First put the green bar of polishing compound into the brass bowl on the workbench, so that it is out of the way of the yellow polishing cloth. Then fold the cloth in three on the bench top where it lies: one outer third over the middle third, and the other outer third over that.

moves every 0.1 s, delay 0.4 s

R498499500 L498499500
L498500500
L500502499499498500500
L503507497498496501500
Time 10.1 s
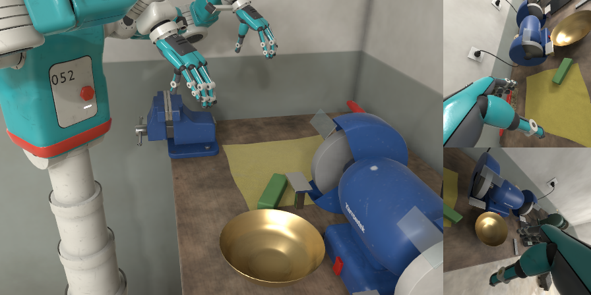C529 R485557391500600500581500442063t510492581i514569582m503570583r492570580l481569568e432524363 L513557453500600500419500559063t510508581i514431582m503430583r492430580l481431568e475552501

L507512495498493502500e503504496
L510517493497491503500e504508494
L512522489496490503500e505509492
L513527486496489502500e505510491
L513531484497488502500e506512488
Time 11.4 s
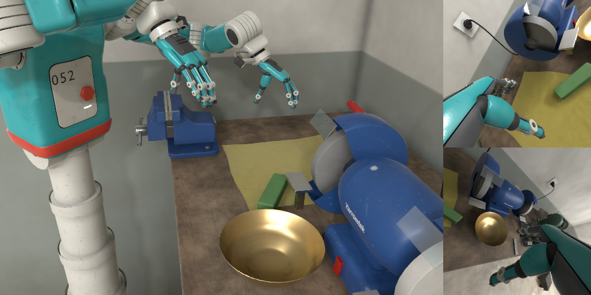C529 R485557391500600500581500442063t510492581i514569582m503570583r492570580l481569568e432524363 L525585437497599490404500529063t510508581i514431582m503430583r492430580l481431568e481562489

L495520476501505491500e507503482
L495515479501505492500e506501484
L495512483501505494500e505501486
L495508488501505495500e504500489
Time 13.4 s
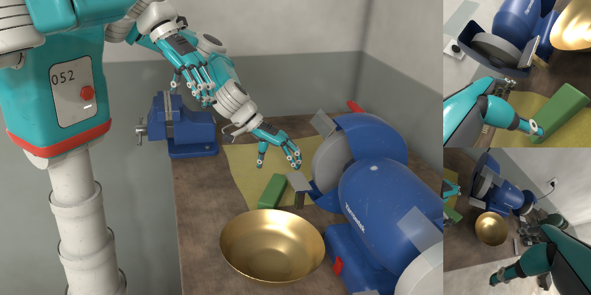C529 R485557391500600500581500442063t510492581i514569582m503570583r492570580l481569568e432523363 L524604415519598492410521537063t510508581i514431582m503430583r492430580l481431568e486564476

R456489473 L497524500t500487502i500506501m500504500r500505500l500504502
R452488470 L498527500t500502499i500500499r500504500l500503502
R453488471 L498526501t500500499i500500499m500504500r500505500l500504502
R461490476 L499521501i500498498m500505500
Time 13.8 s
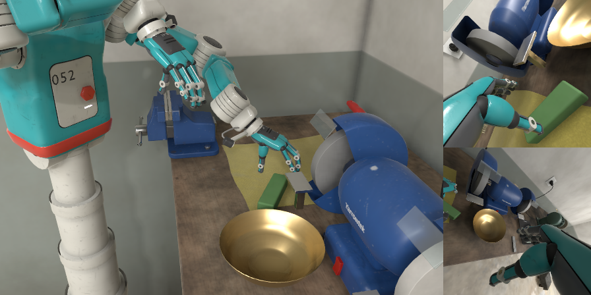C529 R478555386500600500581500442063t510492581i514569582m503570583r492570580l481569568e425523357 L524609415519598492410521537057t510501583i514435584m503432583r492434580l481434569e485566476

R471493483 L499515501t500499499m500505500
R484496491 L499508500
L499503501i500501499
Lt500492500i500504500m500503499r500505500l501504501
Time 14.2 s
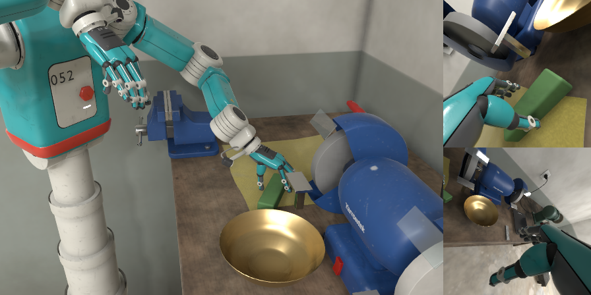C529 R460551374500600500581500442063t510492581i514569582m503570583r492570580l481569568e406523349 L524620415519598492410521537052t510500583i514439584m503436583r492439580l481438571e483571473

Lt500495500i500505500m500505500
Lt500488500i500513500m500512500r500512500l500513501
Lt500492500i500512500m500512500r500512500l500512500
L499499500t500501500i500512500m500512500r500511500l500510500
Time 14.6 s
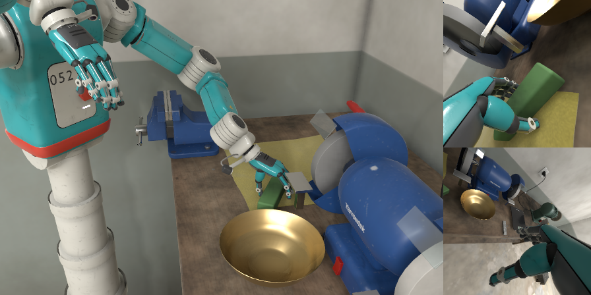C529 R456550371500600500581500442063t510492581i514569582m503570583r492570580l481569568e401524348 L524622415519598492410521537048t510498582i514440583m503440583r492441580l482439571e482572472

Lt500491499i500503500m500501500r500504500l500498499
Lt501475494i500509497m500504498r500504499l500501500
Lt503461485i500516494m500507496r500506498l500501500
Lt504461483i500519493m500510496r501506498l500502500
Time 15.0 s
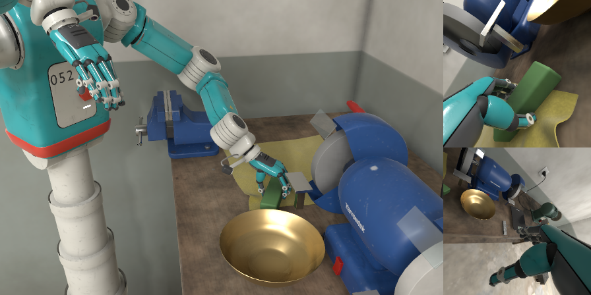C529 R456550371500600500581500442063t510492581i514569582m503570583r492570580l481569568e401524348 L524622415519598492410521537032t510493582i514451583m503452583r492452581l482452572e482572472

Ll500502500
Li499519494
Lr500505499l500502500
hold
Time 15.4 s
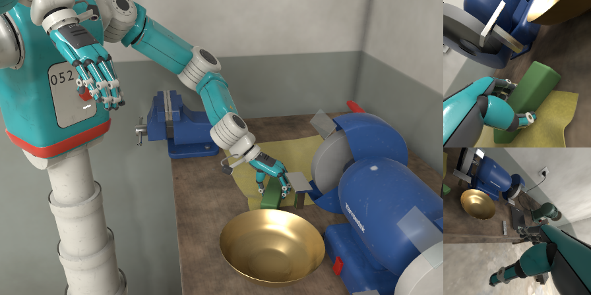C529 R456550371500600500581500442063t510492581i514569582m503570583r492570580l481569568e401524348 L524622415519598492410521537029t511490582i514451582m502452582r491453580l481452572e482572472

hold
hold
hold
R498499501 L500499501
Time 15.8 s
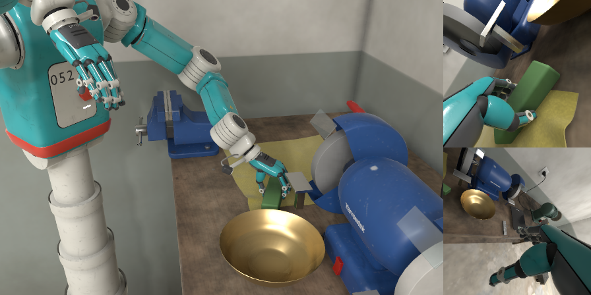C529 R456550371500600500581500442063t510492581i514569582m503570583r492570580l481569568e401524348 L524622415519598492410521537028t513490582i514451583m502452582r492453580l481452572e482572472

hold
R498499500
hold
Lt500464483i499520493l500502500
hold
L497495501
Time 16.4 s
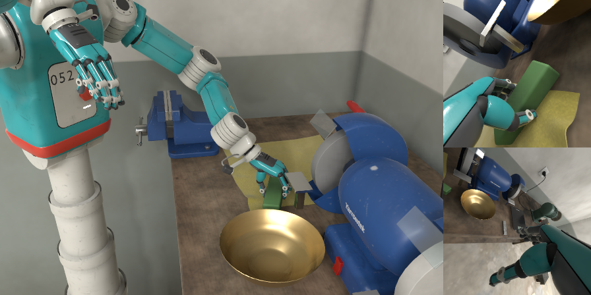C529 R456550372500600500581500442063t510492581i514569582m503570583r492570580l481569568e401524348 L524622415519598492410521537028t513489582i514451583m502452582r491453580l482453572e482572472

L494486502
L489474502
L483463500e507486509
L478462492500502500500e507488503
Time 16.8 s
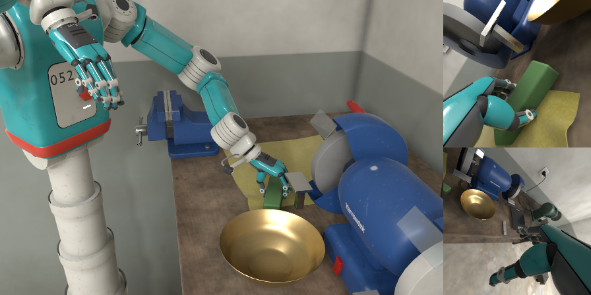C529 R456549371500600500581500442063t510492581i514569582m503570583r492570580l481569568e401524348 L524622415519598492410521537028t513489582i513451583m502452582r491453580l481453572e482572473

L473470480500505500500e506495491
L471481469500508500500t499464483i501521493r501505499l501502500
L472491463501509500500
L477496459500510500500
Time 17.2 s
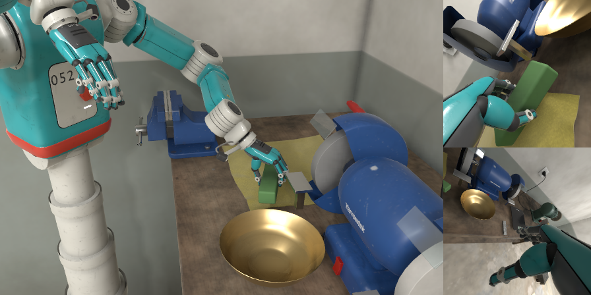C529 R456549371500600500581500442063t510492581i514569582m503570583r492570580l481569568e401524348 L519611415519598492410521538028t513489582i512451583m502452582r491453580l481453572e484567477

L484498456500510500500
L494498455500511500500
L505499455500512500500i499520494
L515499457499512500500
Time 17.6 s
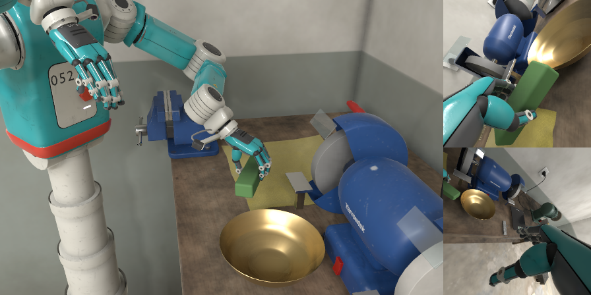C529 R456549371500600500581500442063t510492581i514569582m503570583r492570580l481569568e401524348 L508604402518598490414521547028t512490582i514451583m502452582r492453580l481453572e485570467

L523500460499511500500
L524500467500509500500
L520499476500507500500
L513498486499504499500
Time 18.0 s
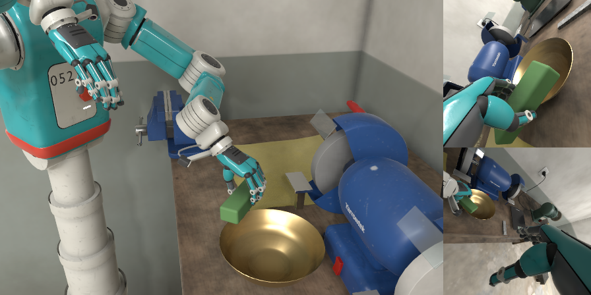C529 R456549371500600500581500442063t510492581i514569582m503570583r492570580l481569568e401524348 L508604383516598488423520561028t512490582i514451583m502452582r492453580l481453572e485570451

L506498495499502499500
hold
hold
hold
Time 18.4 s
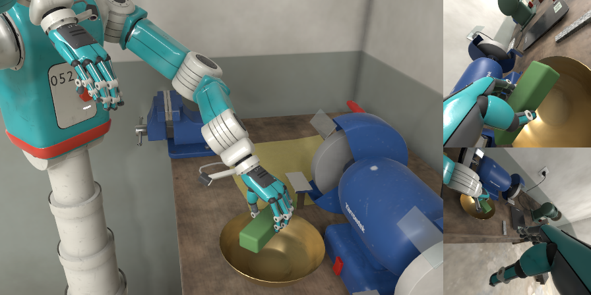C529 R456550371500600500581500442063t510492581i514569582m503570583r492570580l481569568e401524348 L517605370514598486431520570028t512490582i514451583m502452582r492453580l481453572e482565438

hold
hold
L498498503
L498498504
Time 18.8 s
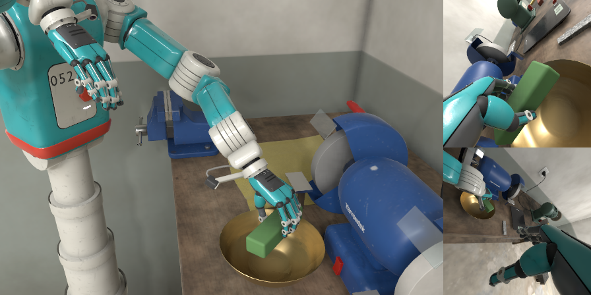C529 R456550371500600500581500442063t510492581i514569582m503570583r492570580l481569568e401524348 L518605369515598485432521570028t512490582i514451583m502452582r492453580l481453572e482565437

Lt499464483i500520493l499502499
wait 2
L498503502
L498507502t502463483i498518494m501510497l500503500
L498512502
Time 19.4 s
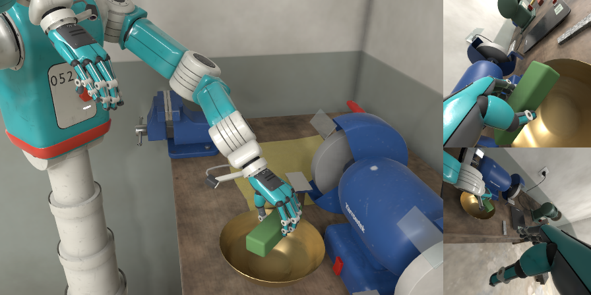C529 R456550371500600500581500442063t510492581i514569582m503570583r492570580l481569568e401524348 L518605369515598485432521570028t511490582i515451583m502452582r492453581l481453572e482565438

L498515502
L499518502
L498517502
L498511502
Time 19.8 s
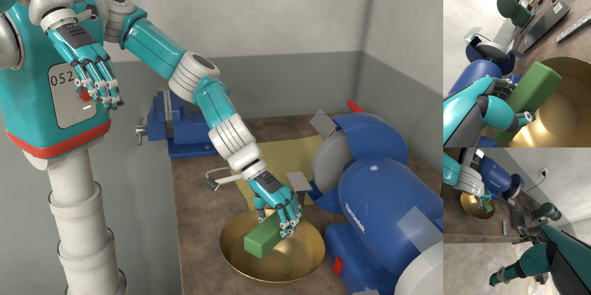C529 R456550371500600500581500442063t510492581i514569582m503570583r492570580l481569568e401524348 L518607369515598485432521570029t510490582i514452583m502452582r492452581l481452572e481566437

L498505502t502470490i500514496m500508498r500504499
Lt500489498i500505499m500503499r500502500l500501500
L499500503t500501500i500499500m500499500r500499500l500499500
L499500503t500503499i500497500m500497500r500497500l500496500
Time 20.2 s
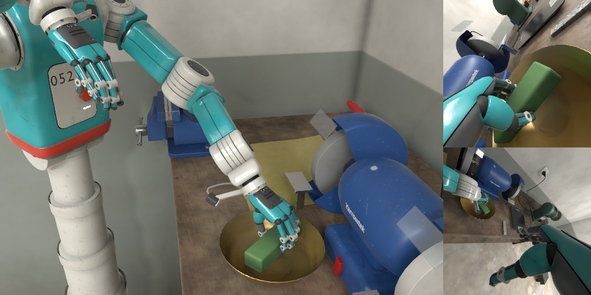C529 R455550371500600500581500442063t510492581i514569582m503570583r492570580l481569568e401524348 L518615369515598485432521570029t510490582i514451583m503452582r492452581l481452572e478568433

Lt500504499i500495500m500495500r500495500l500495500
Lt499508499i500490500m500490500r500491500l500490500
Lt499505500i500493500m500494500r500493500l500493500
Lt500501501i500498500l501496500
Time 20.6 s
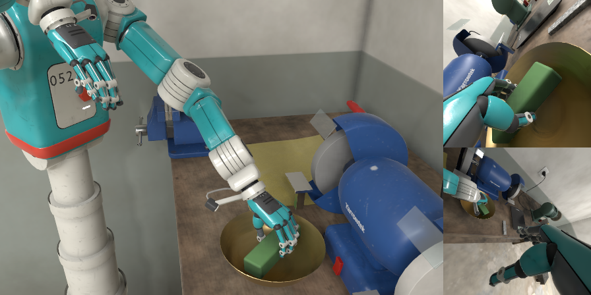C529 R455549371500600500581500442063t510492581i514569582m503570583r492570580l481569568e401524348 L518616369515598485432521570032t510492582i514450583m502451582r492451581l481451572e477568432

Lt500498501
Lt500497500
Lt500498500
hold
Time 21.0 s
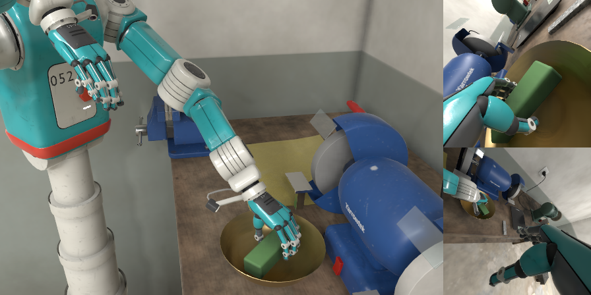C529 R456550371500600500581500442063t510492581i514569582m503570583r492570580l481569568e401524348 L518616369515598485432521570046t510499581i514442583m502443582r492443581l481442572e477568432

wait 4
L497498503
hold
hold
hold
R499497502 L498496503
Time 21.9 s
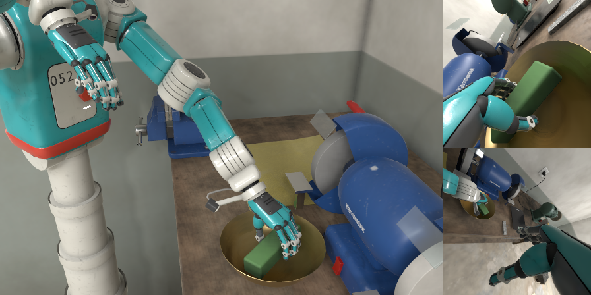C529 R455550371500600500581500442063t510492581i514569582m503570583r492570580l481569568e401524348 L518616369515598485432521570042t510495582i514443583m502443582r492443581l482442572e477568433

R499491502e504499499 L498489503e496492497
R499482502e507495498 L498481503e492485495
R499475502e507490498 L497475503e491480495
R499472502e507486500 L497472503e494480497
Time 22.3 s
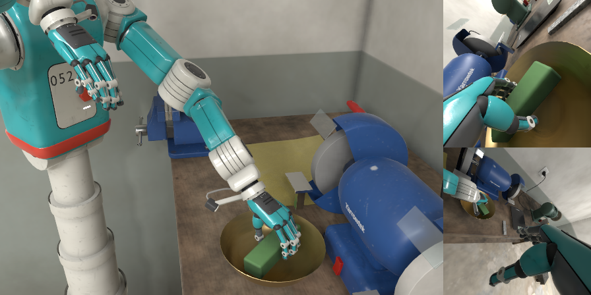C529 R455549371500600500581500442063t510492581i514569582m503570583r492570580l481569568e401524348 L518615369515598485432521570042t510495582i514443583m502443582r492443581l482442572e478568433

R499472502e506485500 L498471503e495480497
R500476502e505485500 L498475502e494479495
R500479502e504487500 L498478502e494478494
R500484501e503489499 L498484503e493477491
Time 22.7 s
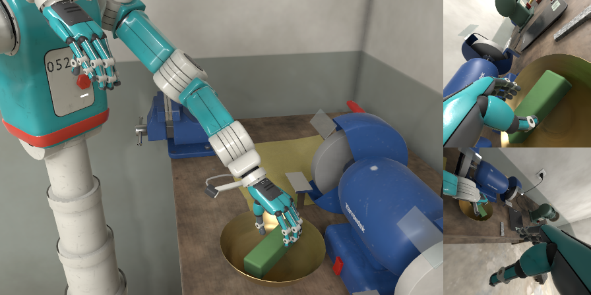C529 R455540371500600500581500442063t510492581i514569582m503570583r492570580l481569568e403520347 L518606369515598485432521570042t510495582i514443583m502443582r492443581l482442572e475562433

Re503496499 Le493483491
hold
R499500502
hold
